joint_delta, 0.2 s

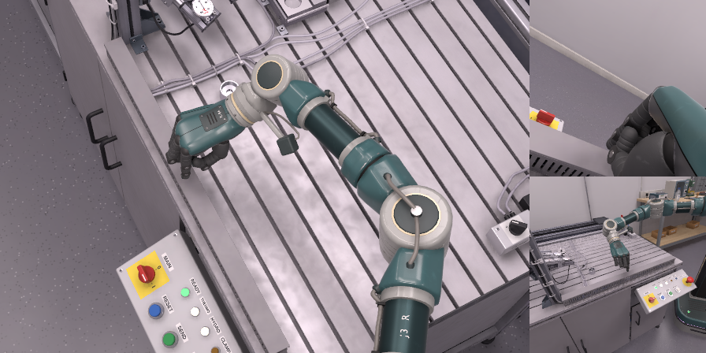R joints 60 88 -70 53 151 -74 -84, 448 -590 74, 19 24 -95, 77 56 30, 0, tips 23 47 82, 17 52 126, 6 43 79, -10 40 68, -24 38 62. Torso joints 579. Camera 215 21 1366, 8 -44 -89, -95 -29 6

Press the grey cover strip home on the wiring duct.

R497500499499503501497500t498498499i500498499m500500497r500500499l501500498
